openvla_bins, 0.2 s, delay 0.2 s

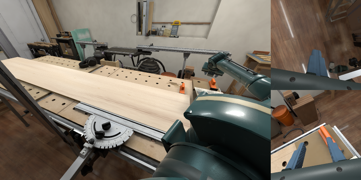R 519 -108 688, 49 21 85, 75 39 -53, 50. L -433 188 198, -23 66 72, 81 -28 51, 0. Base. Head -45 35. Camera 433, 0 -82 -57

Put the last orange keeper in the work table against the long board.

142 129 127 129 108 111 116 128 128 128 128 128 128 0 128 128 128 128 128
